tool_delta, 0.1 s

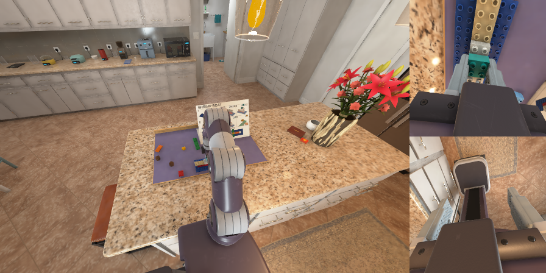R 406 523 -100, 0 100 0, 24 0 -97, 94. L 24 745 545, 0 100 0, -23 0 97, 31. Base. Head 76 45. Camera 1743, 0 70 71, 100 0 0

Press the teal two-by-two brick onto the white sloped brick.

R500500500 L499499503501500500490 B500500500
